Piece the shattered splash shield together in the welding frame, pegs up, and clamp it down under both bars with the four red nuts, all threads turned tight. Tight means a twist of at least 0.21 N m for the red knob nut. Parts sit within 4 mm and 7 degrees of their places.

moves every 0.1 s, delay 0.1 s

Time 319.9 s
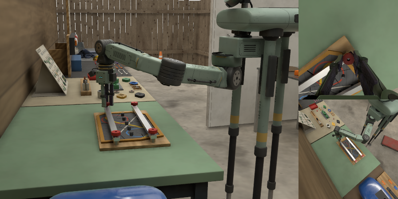C513 R452592631500600500542500591028e521549575

R499503502500474500511
R499501501500460499500e501493501
R500499500500450500500
R501499499500445500500e502491500
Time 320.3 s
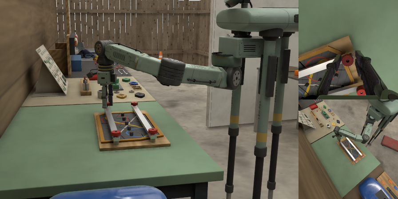C513 R451593631500600500508500600040e521548576

R500500500500445500500
R500499500500444500500e501492501
R500500500500445500500
R500500500500443500500e502490501
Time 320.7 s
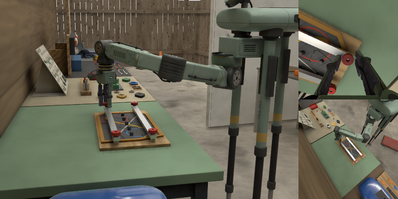C513 R452593631500600500432500573040e522545576

R500500500500443500500
R500499500500444500500e503489501
R500500500500445500500
R500499500500444500500e503488502
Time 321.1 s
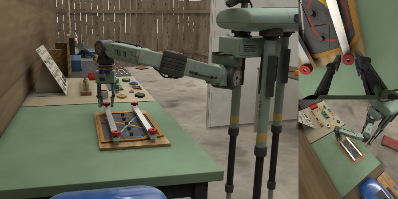C513 R452593631500600500400500497040e523541576

R500500500500444500500
R500499500500445500500e503488502
R500500500500445500500
R500500500500445500500
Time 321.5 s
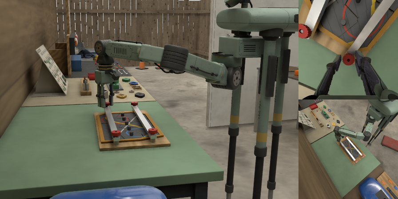C513 R452593631500600500436500423039e524536577

R500500500500445500500e501500500
R500499501500444501500
R500500501500445500500
R500500500500444500500e499503499
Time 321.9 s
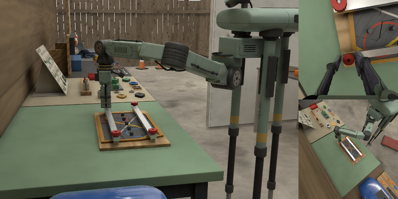C513 R452592631500600500515500401039e524534577

R499500500500443500500
R500500500500444500500
R500499500500445500500e501501499
R500499500500444501500
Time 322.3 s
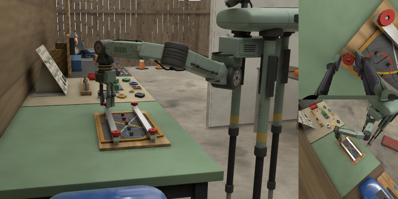C513 R452592631500600500584499445040e524534578

R500501499500445500500
R500500500500445500500e503488503
R500499500500449500500
R500500500500468500500
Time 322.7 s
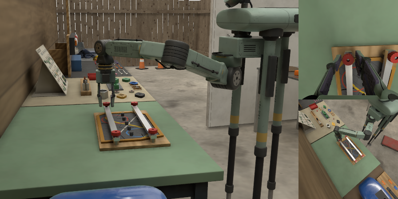C513 R452592631500600500597500526040e525532578

R500500500500489500500e502495501
R500500500
hold
R500500500500502500482
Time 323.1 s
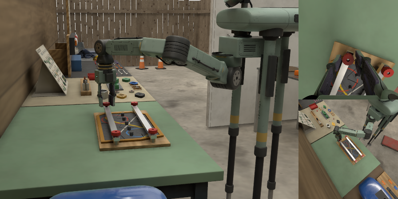C513 R452592631500600500585500553040e525529579

R500500500500512500500
R500500500500524500500
R500500500500539500500e499508497
R500500500500550500500
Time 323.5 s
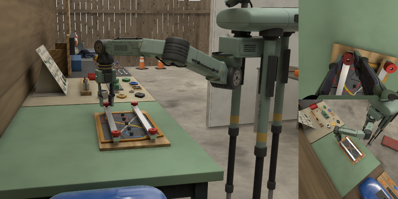C513 R451592631500600500593500537030e525531578

R500500500500554500500e497514496
R500500500500556500500e497512497
R500501500500555500500
R499501500500556500500e497511498
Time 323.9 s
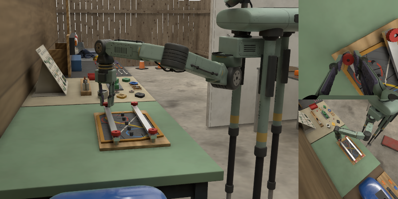C513 R452592631500600500591500459029e524536577

R499501500500555500500
R499501500500555500500e497510499
R499501501500555500500
R499501501500555500500e497510500
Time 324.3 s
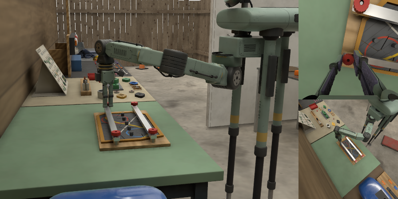C513 R452592631500600500529500404029e523541576

R499501501500555500500
R499501501500556500500e498507500
R499501501500556500500
R499501501500555500500e498507500
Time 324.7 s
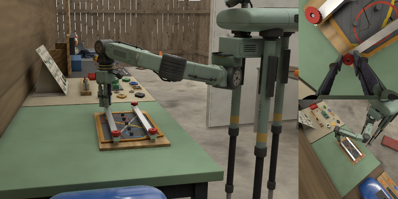C513 R452592631500600500449500414029e522545575

R499501502500555500500
R500501502500555500500e499505500
R500501502501556500500
R500501502501557500500e498507500
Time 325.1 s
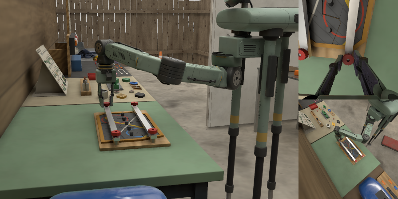C513 R452592631500600499402500480029e521548575

R500501502500556500500e498503501
R500501502500556500500e501492501
R501501502500556499500e502493500
R501501502500556499500
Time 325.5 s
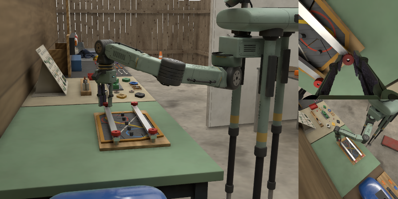C513 R451592631499600500420500561029e521548575

R501501501500556499500e497506501
R501501501500556499500
R501501501500556499500e498505501
R501501501500552499500
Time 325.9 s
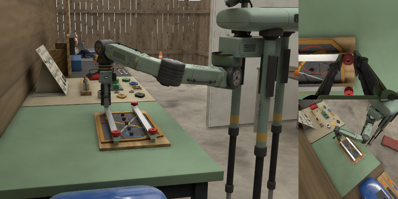C513 R451592631499600500492500600029e520550575

R501501501500532500500
R501501501500511500500
hold
hold
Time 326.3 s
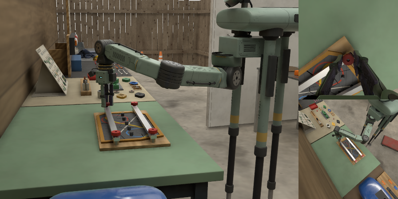C513 R451592631499600500541500591029e520552575

R501501500500488499514e501496500
R501501500500475499510
R501501500500461500500
R500500500500449500500e501494500
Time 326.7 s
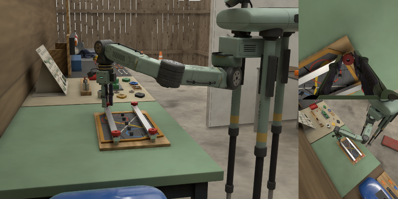C513 R452592631500600500525500597033e520551576

R500500500500445500500
R500500500500444500500e502491500
R500500500500444500500
R500499500500445500500e502492500
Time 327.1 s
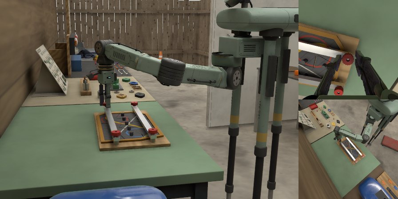C513 R452593631500600500447500585040e521548575

R500500500500445500500
R500500500500445500500e502490501
R500500500500445500500
R500500500500444500500e501493501
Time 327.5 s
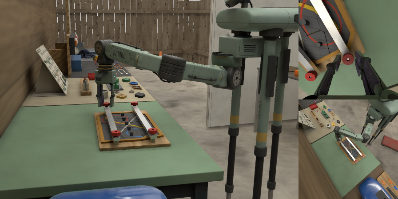C513 R452593631500600500402500518040e522545576

R500500500500444500500e502491501
R500500500500444500500
R500499500500445500500e503490501
R500499500500444500500
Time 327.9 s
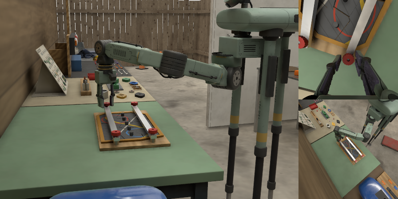C513 R452593631500600500421500438040e522542576

R500500500500444500500e503489501
R500500501500444500500
R500500500500445500500e503487503
R500500500500445501500
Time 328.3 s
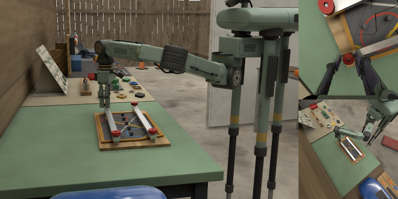C513 R452592631500600500494500400040e523537577

R500500500500445501500e501500499
R500500500501444500500
R500501500501444500500
R500500500500445500500e500500500
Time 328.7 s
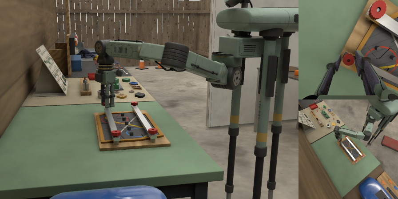C513 R452593631500600500571500430040e524535577

R500499500500445500500
R500500500500445500500
R500500500500444500500
R500500500500448500500e502489504
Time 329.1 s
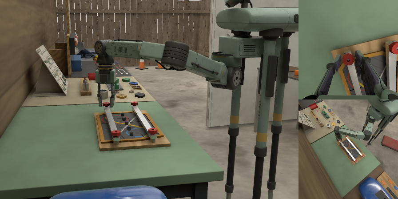C513 R452593631500600500600500505040e524533577

R500500500500469500500
R500499500500488500500
hold
hold
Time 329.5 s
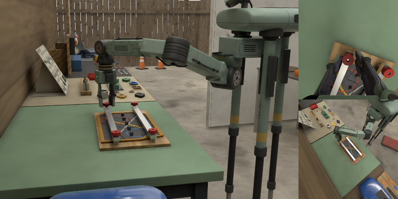C513 R452592631500600500585500553040e525530578

R500500500500513500482
R500500500500526500500
R500501500500539500500e498508498
R500501500500550500500
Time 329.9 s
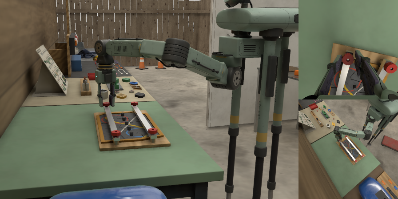C513 R452592631500600500593500536034e525532578

R500501501500555500500e497512497
R500501501500556500500
R500501501500555500500e497511498
R500501500500556500490
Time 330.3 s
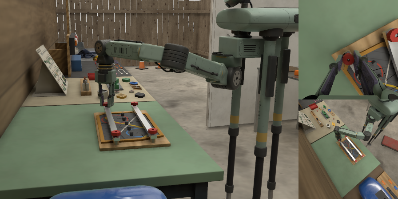C513 R452592631500600500591500460029e524537577

R500501500500556500500e497512498
R500501500500555500500
R500501501500556500500e497508500
R500501501500556500500
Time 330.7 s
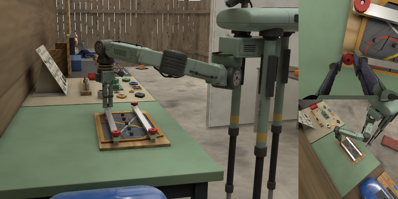C513 R452592631500600500530500405029e522542576

R500501501500555500500e497509500
R500501501500555500500
R499501501500556500500e498507500
R499501501500555500500
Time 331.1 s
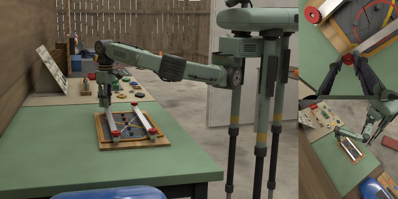C513 R452592631500600500448500415029e521546575

R499501501500556500500e499505500
R500501501500556500500
R500501501500556500500
R500501501500556500500e498507500
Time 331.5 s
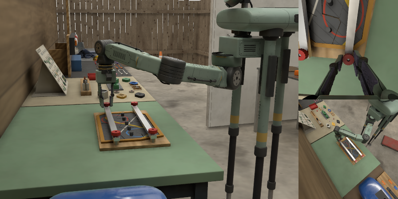C513 R452593631500600500402500481029e521548575

R500501501501555500500e500500500
R500501502501555500500e502491500
R500501502500555500500e501495500
R500501501500557500500e499503500
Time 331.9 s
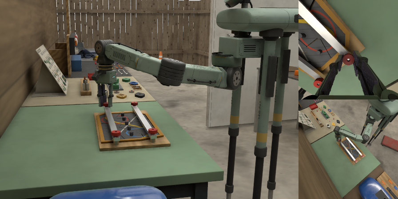C513 R452593631500600500420500560029e521548575

R500501501500556499500e498505501
R500501501500556499500
R500501502500556499500e498506501
R500501502500552500500
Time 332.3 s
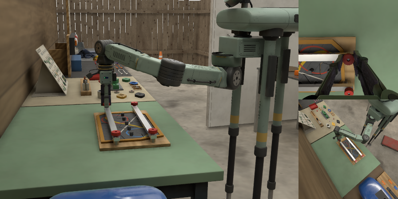C513 R452593631500600500492500600029e520550575

R500501501500532500500
R501501501500512500500
hold
hold
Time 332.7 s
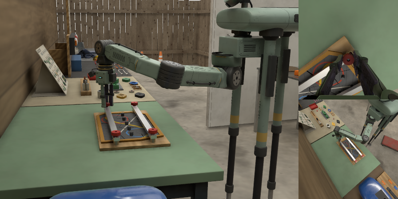C513 R451593631500600500541500591029e520552575

R500500500
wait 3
R500499501500488500515
R501500501500474500511e503484500
R500500501500460500500e505478500
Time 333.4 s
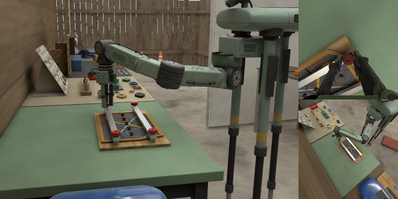C513 R451593631500600500530500596034e520552575

R500500500500451500500
R500500500500446500500e502492500
R500500499500445500500
R501500499500444500500e503490500
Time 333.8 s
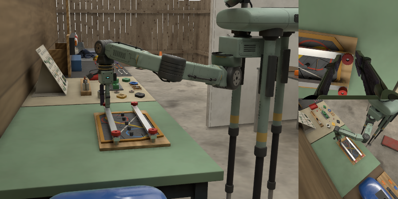C513 R451593631500600500457500590040e521545576

R500500500500444500500
R500500500500445500500e502491501
R500500501500445500500
R500500500500444500500e502492501
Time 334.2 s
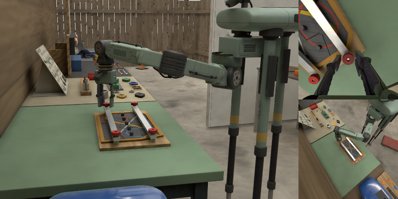C513 R452593631500600500404500528040e522542576

R500500500500445500500
R500500500500444500500
R500500500500443501500
R500500500500445501500e503490501
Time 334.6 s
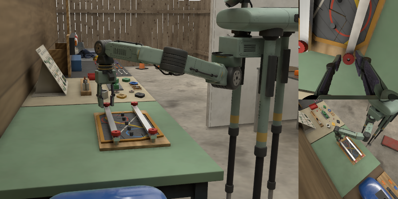C513 R452593631500600500415500447040e523539576

R500500500500444500500
R500500500500444500500e503487503
R500500500500445500500
R500499500500445500500e501497501
